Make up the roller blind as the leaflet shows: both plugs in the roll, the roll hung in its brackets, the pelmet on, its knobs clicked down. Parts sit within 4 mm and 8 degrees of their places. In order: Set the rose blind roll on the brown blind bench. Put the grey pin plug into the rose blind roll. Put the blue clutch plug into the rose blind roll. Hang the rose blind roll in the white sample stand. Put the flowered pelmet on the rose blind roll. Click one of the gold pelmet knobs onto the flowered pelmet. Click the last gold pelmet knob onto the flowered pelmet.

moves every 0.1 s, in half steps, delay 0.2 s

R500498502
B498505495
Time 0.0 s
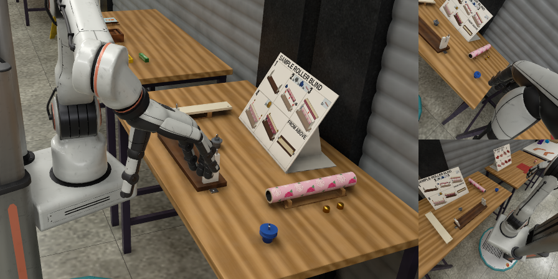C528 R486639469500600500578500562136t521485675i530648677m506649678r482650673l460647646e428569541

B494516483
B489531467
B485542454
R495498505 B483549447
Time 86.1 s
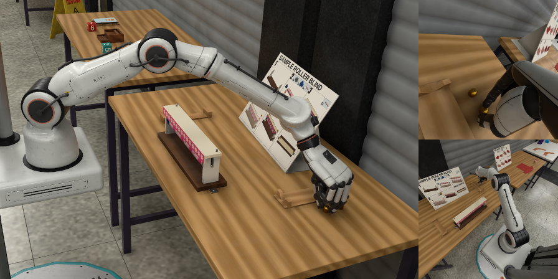C528 R599716562500600499581500442004t522547676i522583678m509563599r486557588l470557579e473612580

R498488502
R496470503m500500496r499501496l500501497
R485450507
R464440515500502502500m500500496r499501497l500501498
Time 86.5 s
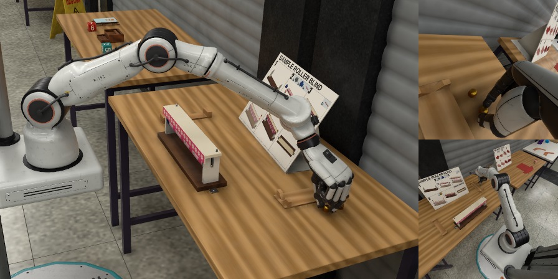C528 R599715562500600499581500442004t522547676i522583678m509563594r486558583l470558575e473611580

R442442524501502504500
R423452532501502504500m500501497r500502499l500501499
R411460536499502504500
R407462537499502504500
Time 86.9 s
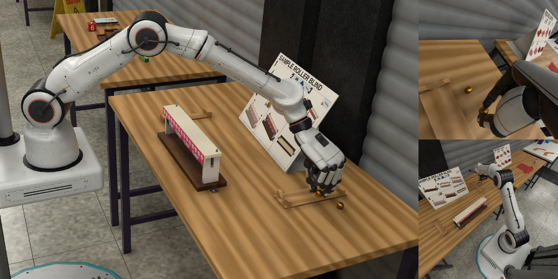C528 R590704566499600500581500441004t522547676i522583678m509563590r486559580l469559573e467601581

R407460535
R405456533
R403454534
R404460531
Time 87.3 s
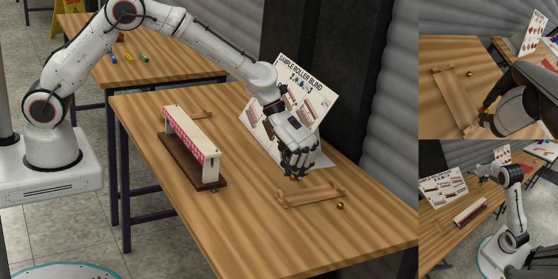C528 R570696573499600499580500440005t522547676i522583678m509564589r486560580l469560573e452586584

R402464530501502504500
R402464528
R402464528
R404462528500502502500
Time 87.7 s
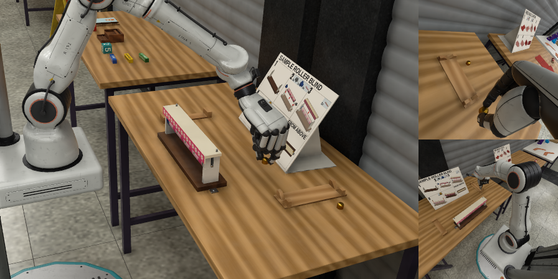C528 R552688579499600499580500439005t522547676i522583678m509564589r486560580l469560573e433574586

R405460527500504502500
R405458525500504502500
R417468523500504502500
R436490517500504502500
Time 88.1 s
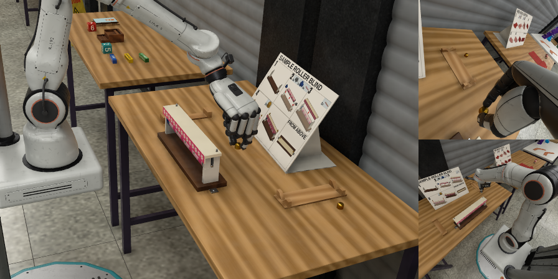C528 R532680585500600499578499438005t522547676i522583678m509564589r486560580l469560573e413567585

R457510511500502502500
R478524504
R494524501
hold
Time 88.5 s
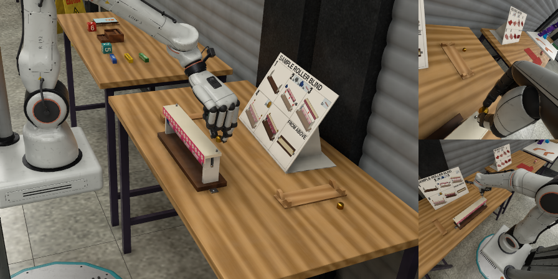C528 R517678589502600499577498436005t522547676i522583678m509564589r486560580l469560573e400565583

R500502498
hold
hold
hold
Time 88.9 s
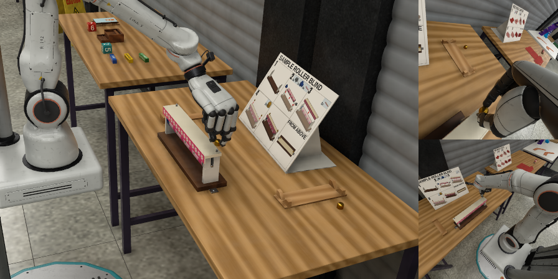C528 R517680589500600499577499436005t522547676i522583678m509564589r486560580l469560573e401565583

hold
R500500500
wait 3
R500506500500500502500
R500512500501500504500
R500516500501500504500
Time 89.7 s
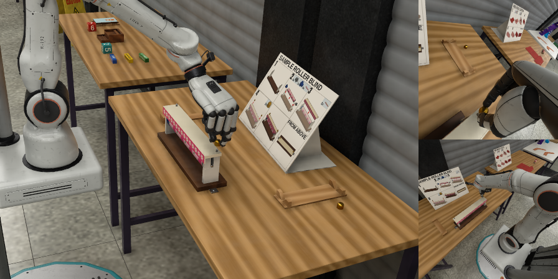C528 R517680589500600499577499436005t522547676i522583678m509564589r486560580l469560573e401565583

R500514500
R498514500
R498514500
R498514500
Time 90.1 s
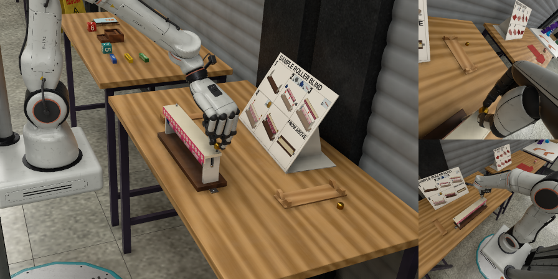C528 R517683589498600499577501436005t522547676i522583678m509564589r486560580l469560573e404566584

R498514498
R498510498
hold
hold
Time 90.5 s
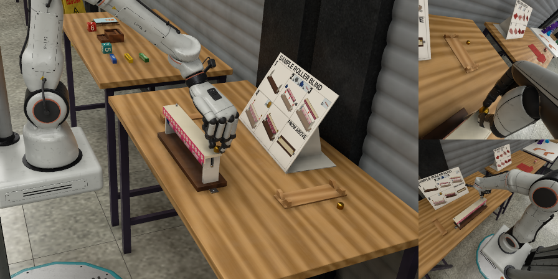C528 R517686589498600499577501436005t521547676i522583678m509564589r486560580l469560573e405566584

hold
R498502498
R498496498
R498492498
R500490498
hold
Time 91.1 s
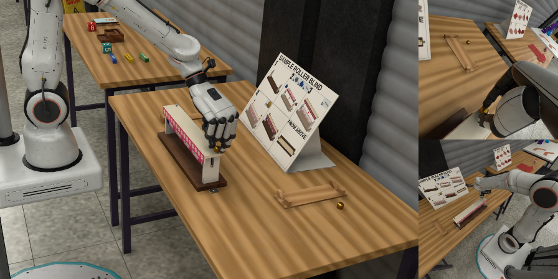C528 R517686589498600499577501436005t521547676i522583678m509564589r486560580l469560573e405566584

hold
R498498498t501505499i501496499m500500501
Rm500499503r500500501l501499502
Ri501495499m500499504r500500502
Rr500499503l501499502
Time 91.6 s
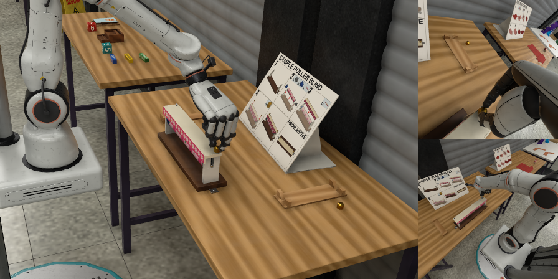C528 R517685589498600499577501436002t522549676i523582678m509564589r486560580l469560573e404566584

Rm500500502l501499502
Rt500505499
Rm500500501
hold
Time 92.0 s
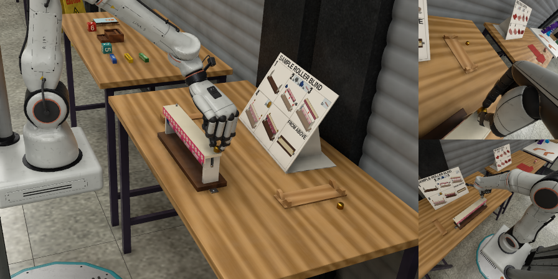C528 R517685589498600499577501436002t522549676i523582678m510563593r486559583l470558576e404566584

hold
Rt500502499i500497499
R498500500t500499500i500499500
Ri500501500
Rt500498500i500502500
Rt500498500i500502500
Rt500497500i499503500
Rt500492500i499511499m500500503r500499503l500499502
Ri499512499m500498505r500498507l500498506
Ri499508500m499498506
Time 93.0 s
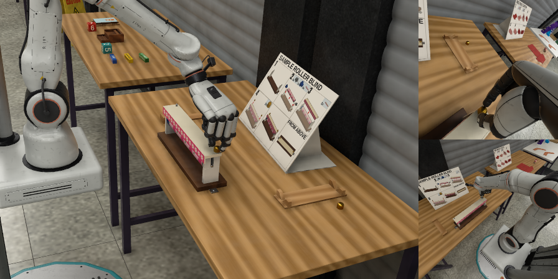C528 R517685589498600499577501436007t522546676i523585678m510563594r486559584l470558576e404566584

Ri499501500m499498506r500499506l501499505
hold
R498496500i500498500m500500503r500500503l500500502
R500486500m500501502
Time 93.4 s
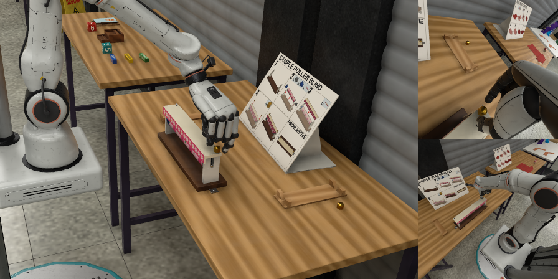C528 R517685589498600499577501436017t522539676i521595678m509560601r486557592l470555583e404566584

R504468499m500501502l500500501
R520462496500498502500m500501502
R543472491501496504500m500501502
R568492484501492506500
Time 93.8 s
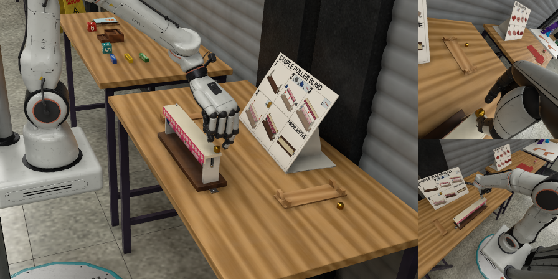C528 R518680589498600499577501436017t522539676i522595678m509560604r486557594l470555584e403566584

R584516479501488506500
R595532473501486504500
R596538472500486502500
R600534472502486500500
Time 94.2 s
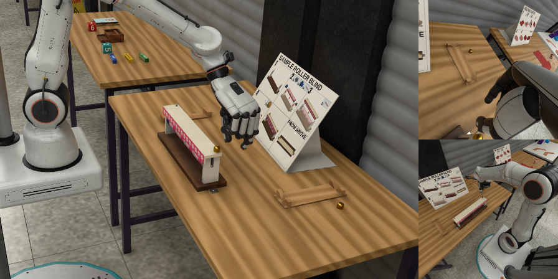C528 R530679587494600500580505441017t522539676i522594678m509561605r486557594l470555584e414567585

R603526475502486500500
R605520477502488498500
R608520478501488496500
R603524475501488496500
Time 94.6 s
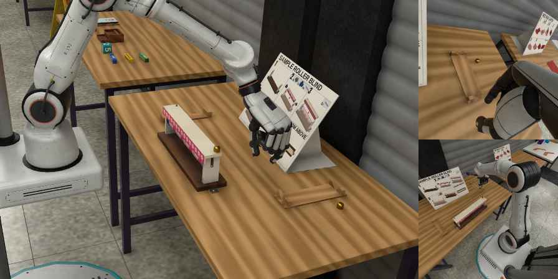C528 R555688580489599500587509451017t522539676i522594678m509561605r486557594l470555584e435574585

R600530472501488496500
R596532472503488493500
R599528474502488491500
R601522474500488490500
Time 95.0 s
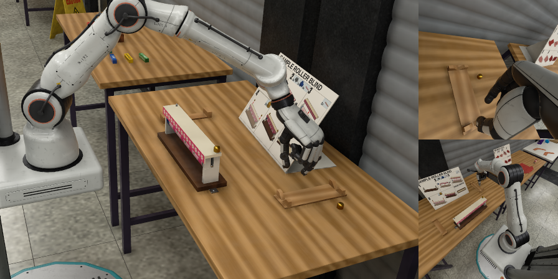C528 R577694575489599500591510459017t522539676i522594678m509561605r486557594l470555584e453587583

R599520474500488488500
R595524477501490485500
R584528479501490485500
R558528484499492486500
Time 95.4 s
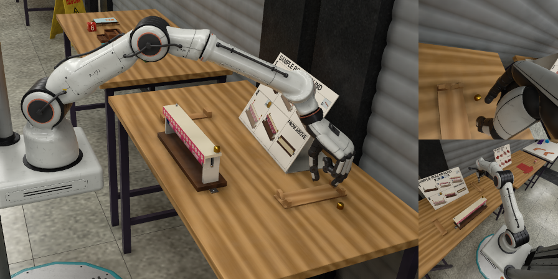C528 R596699570492600500594507467017t522539676i522594678m509561605r486557594l470555584e469604579

R531530492
R511522496
R504510499
R500498500499498496500
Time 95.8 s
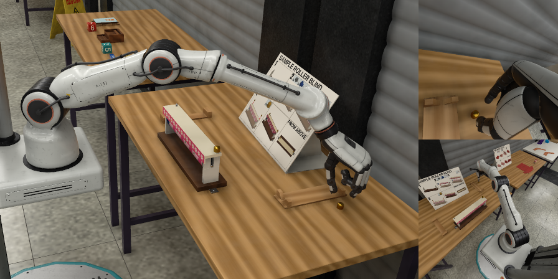C528 R610706567499600500596501472017t522539676i522594678m509561605r486557594l470555584e477618577

hold
hold
R495514503
R493528505
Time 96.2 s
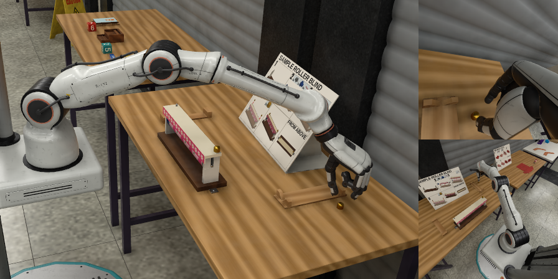C528 R611707567500600500596500473017t522539676i522594678m509561605r486557594l470555584e477619577

R493532504
R496526501
R498522498
R498520498502502500500
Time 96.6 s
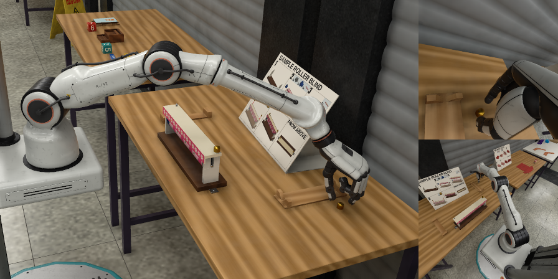C528 R610713567500600500596500473017t522539676i522594678m509561605r486557594l470555584e477619577

hold
R496502501
hold
hold
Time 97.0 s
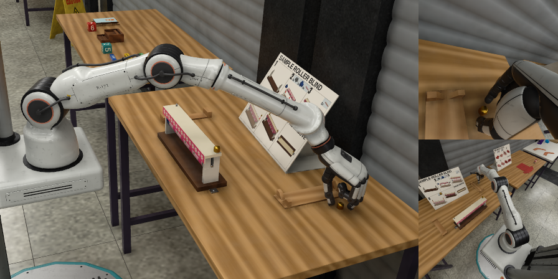C528 R610716567500600501596500472017t522539676i522594678m509561605r486557594l470555584e478621577

hold
R498496500
R498494500
hold
R498494502
hold
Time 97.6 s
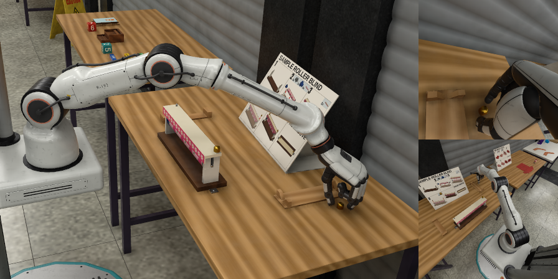C528 R610716567500600501596500472017t522539676i522594678m509561605r486557594l470555584e478621577

hold
hold
R500500500
R500504502
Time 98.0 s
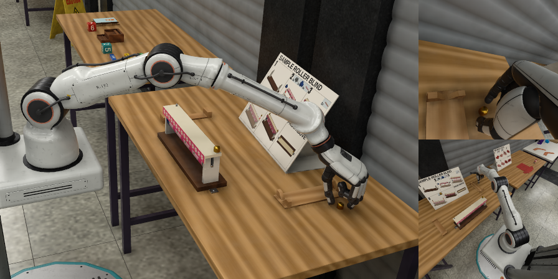C528 R610716567500600501596500472017t522539676i522594678m509561605r486557594l470555584e478621577

hold
R498500500
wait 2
Ri499500500
Rt499501500i499498500
Rt500503500i500496500
Ri500496500
Rt500503501i500495500
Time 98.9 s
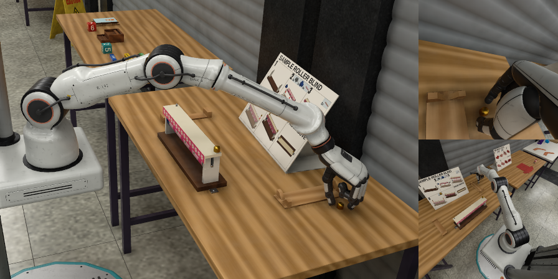C528 R611717567501600501596500472016t521539676i521593678m509561605r486557594l470555584e478622577

Rt500503501i501495500
Rt500503500i501494500
Rt500505500i501494500
Rt500506500i500494500
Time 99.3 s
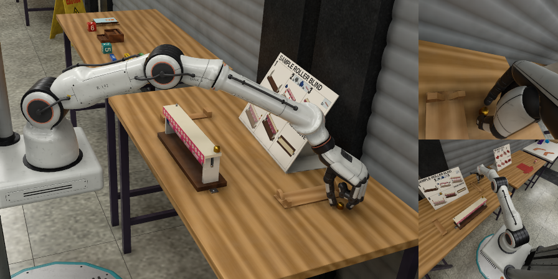C528 R610716567501600501596500472010t522543677i522588678m509561605r486557594l470555584e478622577

Ri500494500
Rt500502499i500497499
Rt500505498i501494498m500500498r500500498l500500499
Rt501509497i502490496m500499495r500500496l501500496
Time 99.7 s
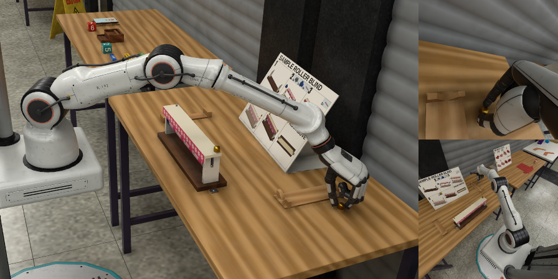C528 R611716567501600501596499472005t522547677i522584679m509561605r486557594l470555584e478622577

Rr500500496l501501496
R496496503t500510497m500500495r500500496l501501496
R496480503m500500495r500500496l501501496
R495460507t501508498i501493498r500500496
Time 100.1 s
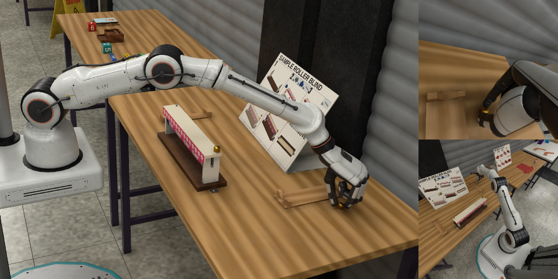C528 R610716567501600501596500472003t522547677i523583678m509561601r486557590l470556581e478622577

R477448527498500502500t501507498m500500496r500501496l500501497
R455450550497502507500t501505499i500496499m500501496r500501497l500501497
R438460569498504509500m500501498r499502498l499501499
R432468577498504509500t501506499i500495499m500501499
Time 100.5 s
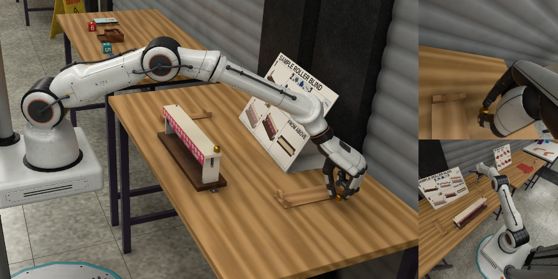C528 R607709571499600500596501472004t521547676i523583678m509561595r486558585l470557576e476617578

R426474576498502509500t502507498i501493498r499502499
R419474575t502508498i501492498m500501498r500501498l501500499
R416472568499502506500t501509498i501491498m500501497r500501497l501501498
R413468566i501491497m500501497r500501497l500501497
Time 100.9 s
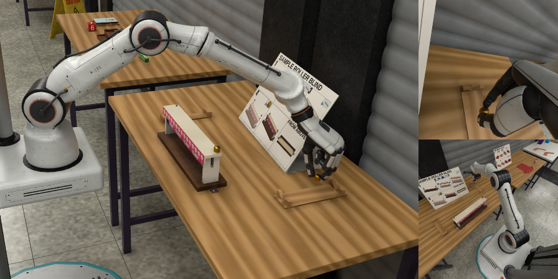C528 R592703587495600499595504470004t522547677i522583678m509563593r485559583l469558576e467602585

R416468568
R418470568t501510497m500500498
R418470569i501492498r500501499
R420470567
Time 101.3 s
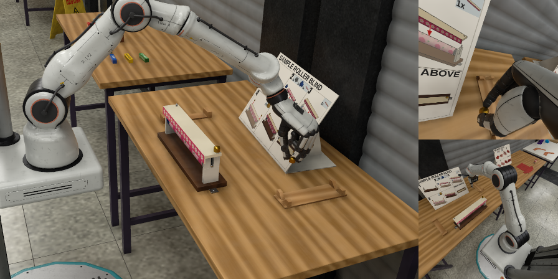C528 R574697601494600499595505469005t521547677i522582678m509564590r486560580l469559573e454588591

R419474565
R417476564
R413476564500500502500
R413476564
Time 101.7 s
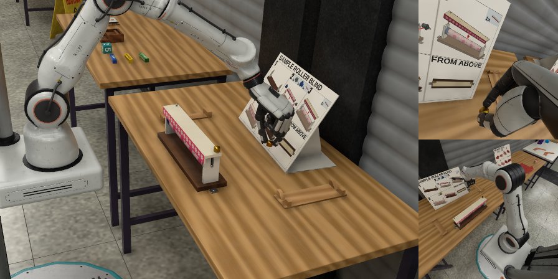C528 R557691615494600498595505469004t522548676i522583679m510564589r486561580l469559572e441579595

R415480566
R418484568501502504500
R417484564
R413484562500500502500
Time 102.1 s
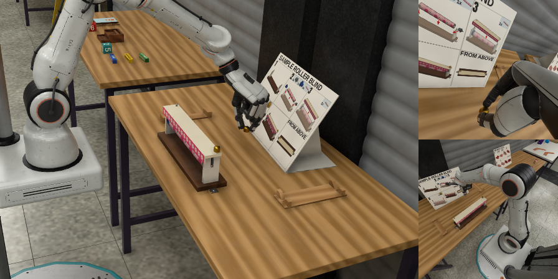C528 R539687629495600498595505468004t522548676i522583679m510564589r486561580l469559572e428573596

R412484560500500500500
R415484562
R413480562500500500500
R415476562500502500500
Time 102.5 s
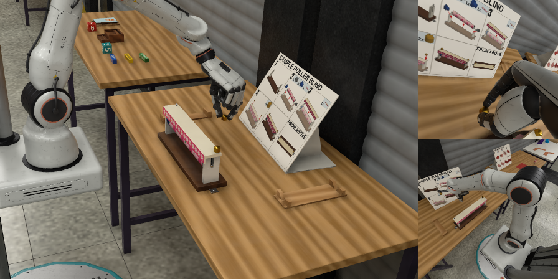C528 R521683643496600498594504467004t522548676i522583679m510564589r486561580l469559572e418569597

R411472563502502500500
R412472560502500500500
R411474557502500500500
R413478554504500499500
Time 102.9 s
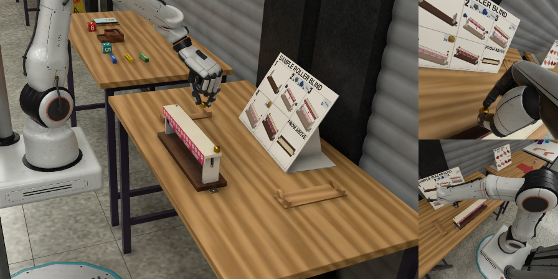C528 R503678656498600499594501466004t522548676i522583679m510564589r486561580l469559572e409568596

R424492546504500499500
R436506535502502500500
R459520520
R482528510502500502500
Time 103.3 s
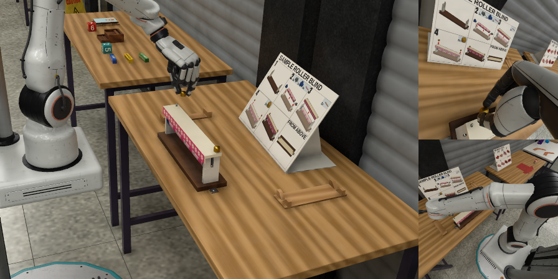C528 R487675666501600500594499466004t522548676i522583679m510564589r486561580l469559572e403566594

R496522501
Rt501506499i501493498
Rt501507498i501492497m500500501
Rt501504499i501495498m500500502r500500501l501500501
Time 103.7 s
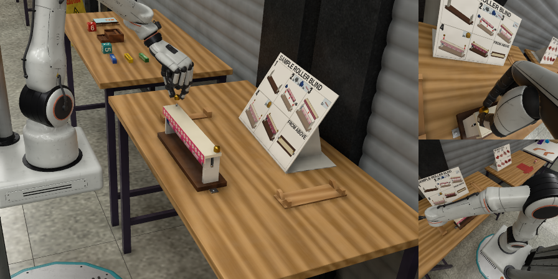C528 R482680670501600501594499465004t522548676i522583679m510564589r486561580l469559572e403567596

Ri501496499m500499504r500499503l501499503
Rm499499504r500498504l501499504
R500500498m499499504r500499503l501499503
R502500498r500499502l501499502
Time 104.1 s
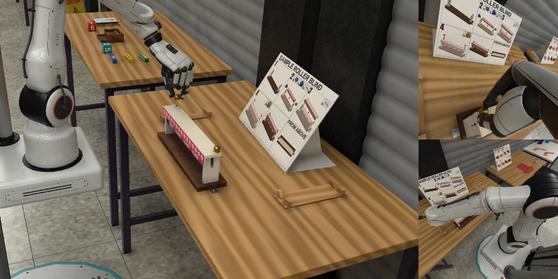C528 R482680670501600501594499465005t522547677i523583678m510563591r486560581l469559574e403567596

hold
hold
hold
R499504494498500502500
R498508492499498504500
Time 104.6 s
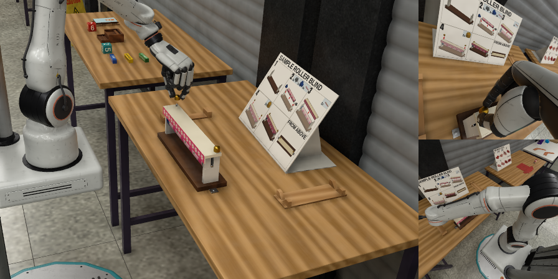C528 R482680669501600501594499465005t522547677i523584679m509562595r486559585l470557577e404567596

R498510492499498504500
R498508492499500504500
R501510494499500504500
R501510496
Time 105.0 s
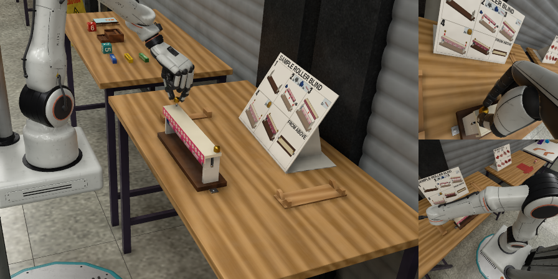C528 R482682669499600500594501466005t522547677i523584679m509562595r486559585l470557577e404567597

R502510498
R500510498
R500512498
R498512498
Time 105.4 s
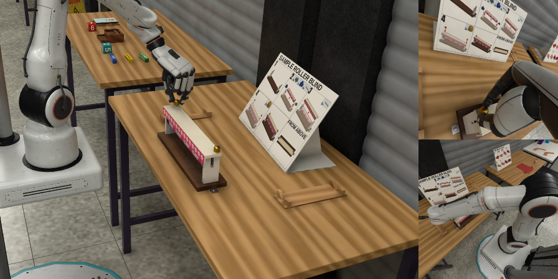C528 R482685668497600499594503466005t522547677i523584679m509562595r486559585l470557577e405567598

R498508498
R500506498t500505499i500494498m500500501
R500506498t500506499i500493498m500501500l500501499
Rt501507499i501492498m500501498r499501498l500501498
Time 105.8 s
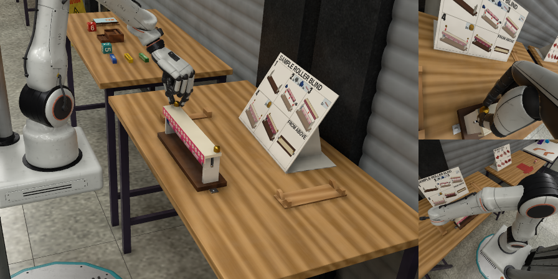C528 R482686668497600499594503466004t522547677i523584679m509562595r486559585l470557577e406567599

R497498496t501508498i501492498m500501496r499501497
R497494496t501509497i501491497m500501496r500501497l500501497
R497490496i502490497m500500497r500501497
R497488496m500500498l500501498
Rt500508498m500500498r500501498
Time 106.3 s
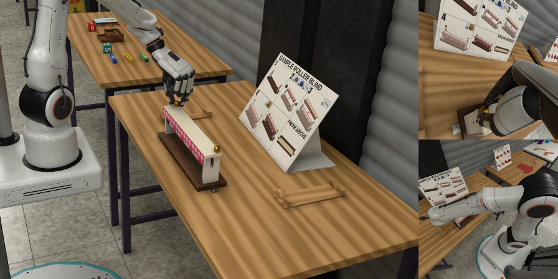C528 R482686668497600499594503466005t522548677i522584679m509564592r486560582l469558575e405568599

hold
hold
hold
Rt500503499i500495498
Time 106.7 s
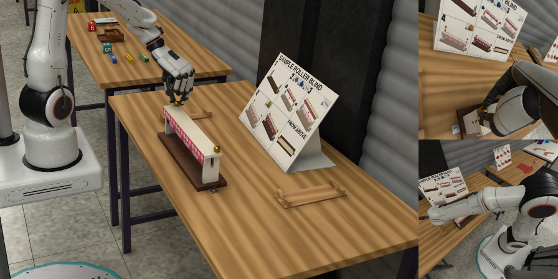C528 R482685668497600499594503466002t523550676i523584679m509564589r486561580l469559573e405567598

R498496498t500499500i500501500
hold
Rt500498500i500502500
Rt500497500i500502500
Rt500497500i500502500
Rt500491500i499509499m500499506r500500504l501498503
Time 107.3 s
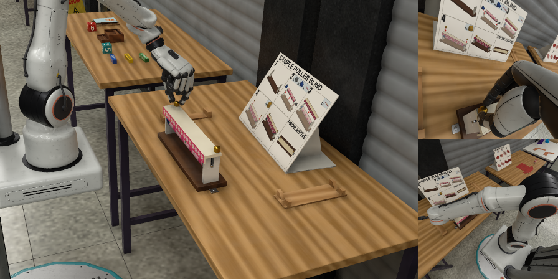C528 R481685668497600499594503466005t523548676i523586679m509564589r486561580l469559572e405567598

Rt499486500i498513499r500498505l501497505
Rt499482501i499516500m500498511r500497510l501497508
Rt499486500i499513500m500500506
Rm500502505r500500505l500500504
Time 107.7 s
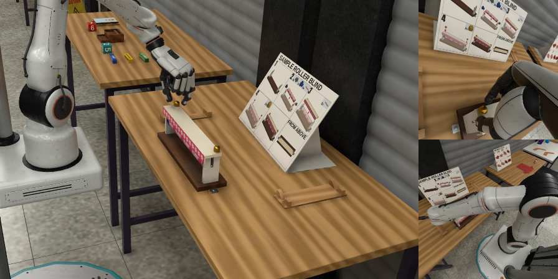C528 R481685668497600499594503466022t522536676i522597678m509563595r486559584l469557576e405567598

Rt500497500m500500505r500500503l500500502
Rr500500503l500500503
Rm500499503
Rl501500502
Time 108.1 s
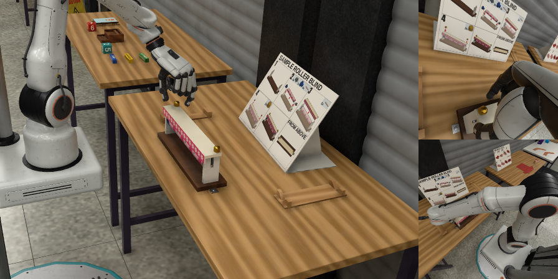C528 R481685668497600499594503466038t521526676i521607678m509563602r486558591l469556582e405567598

R502498498
R501486496r500499501
R499470494m500500501
R495452493
R491442494
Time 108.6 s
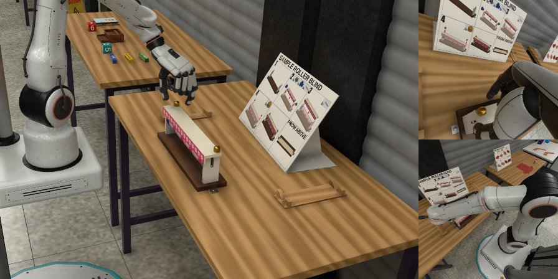C528 R482684668497600499594503466038t521525677i521608678m509562605r486557594l470556585e405567597

R482432491
R471424487
R462420485
R462426483
